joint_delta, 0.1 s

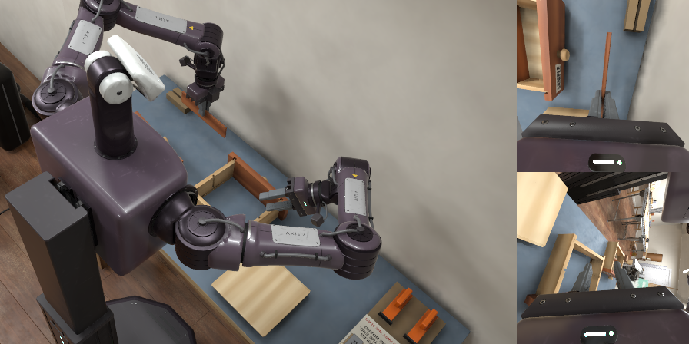R joints 92 51 -109 89 -71 61 91, 399 -155 201, -53 69 -50, -30 39 87, 40. L joints 105 39 -117 91 -73 11 50, 526 224 161, 0 0 -100, 100 -2 0, 5. Torso joints 819. Base. Camera -322 -585 1367, 52 35 -78, 68 -72 13

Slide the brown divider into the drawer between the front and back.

L512449500557515503605495 B500500500
